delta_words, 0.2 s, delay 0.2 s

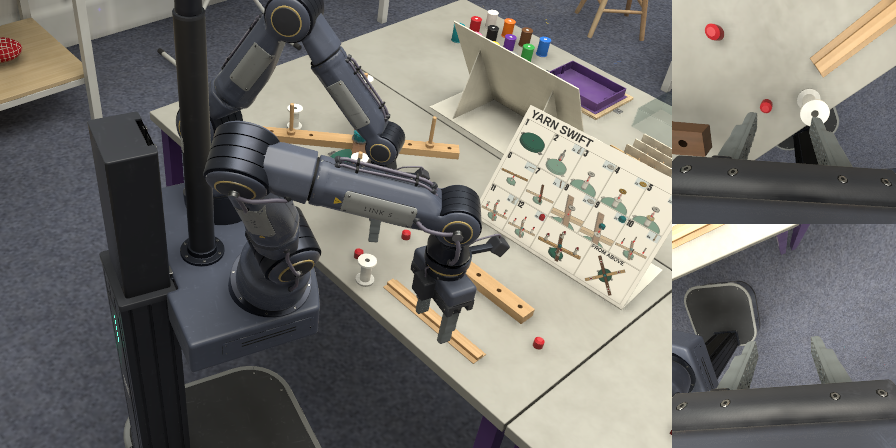R 222 947 855, 0 100 0, 43 0 -90, 58. L 161 1138 1293, 0 100 0, -6 0 -100, 57. Base. Camera 1260, 5 66 75, 100 -7 0

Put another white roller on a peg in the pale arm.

R right 0 L left 12 down 32 near 45 tipaway 0 B500500500
